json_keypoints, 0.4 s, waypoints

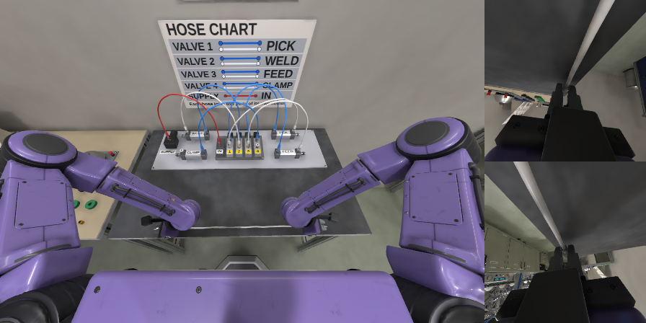R 287 -303 32, -1 -68 -74, 100 -1 0, 13. L 276 316 31, -3 69 -73, -100 -4 0, 13. Base. Head 0 54. Camera 125 1 684, 58 0 -81, 0 -100 0
{"right": {"points": [288.0, -222.4, 120.2, 270.4, -303.2, 31.8, 303.4, -303.7, 31.7]}, "left": {"points": [279.3, 234.2, 118.1, 259.2, 315.8, 30.8, 292.2, 317.1, 30.7]}, "base": [0.0, 0.0, 0.000], "head": [0.001, 0.949]}

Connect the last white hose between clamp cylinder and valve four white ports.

{"right": {"points": [356.4, -231.0, 237.7, 336.2, -267.5, 124.8, 355.7, -273.0, 124.9]}, "left": {"points": [349.0, 279.1, 232.6, 327.0, 327.5, 124.6, 346.6, 332.4, 124.6]}, "head": [-0.001, 0.948]}
